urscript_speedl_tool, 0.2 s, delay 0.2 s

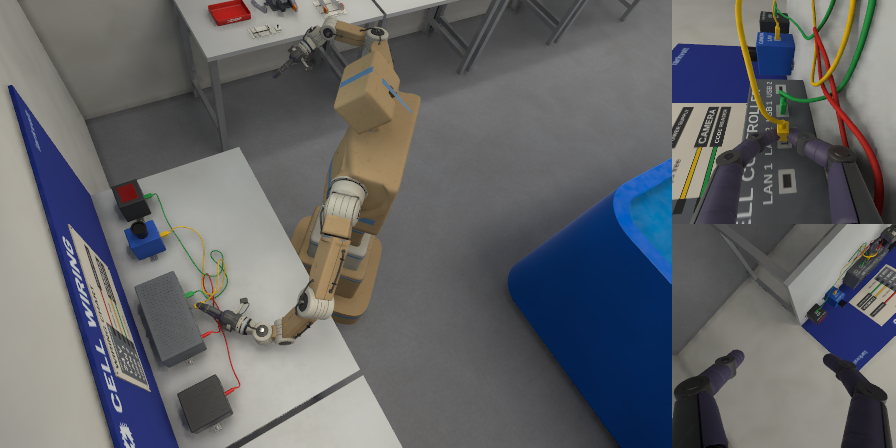R -76 1276 1397, -68 46 -57, 11 -71 -70, 92, tips 0 -55 146, 0 54 147. L -261 1423 422, -92 10 38, 11 99 2, 6, tips 0 11 145, 0 -12 146. Base. Camera 2276, 12 87 47, 99 -14 0

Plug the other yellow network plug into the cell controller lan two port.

speedl(in_tool([0.000, 0.000, 0.000, 0.00, 0.00, 0.00]), a=5) # right
rq_move(69) # right
set_thumb([0.000, 0.000, 0.000]) # right
set_index([0.000, 0.000, 0.000]) # right
speedl(in_tool([0.000, 0.000, 0.000, 0.00, 0.00, 0.00]), a=5) # left
rq_move(255) # left
set_thumb([0.000, 0.000, 0.000]) # left
set_index([0.000, 0.000, 0.000]) # left
set_base([0.000, 0.000, 0.00])
